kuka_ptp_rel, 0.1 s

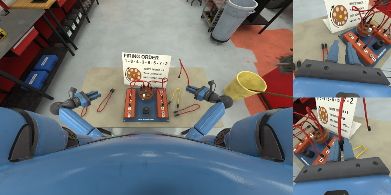R joints 42 -2 119 64 -96 122, 470 -300 239, 68 59 -44, 63 -78 -7, 14. L joints 53 -1 115 68 -105 110, 432 349 224, 66 -61 -44, -68 -73 0, 23. Torso joints 806. Base. Head 0 63. Camera 94 0 832, 45 0 -89, 0 -100 0

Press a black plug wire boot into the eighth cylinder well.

R: PTP_REL {A1 -2.89, A2 0.56, A3 -4.81, A4 1.90, A5 1.79, A6 -4.29}
R: GRIP(0.0)
L: PTP_REL {A1 -0.04, A2 0.03, A3 -0.06, A4 -0.03, A5 0.03, A6 0.00}
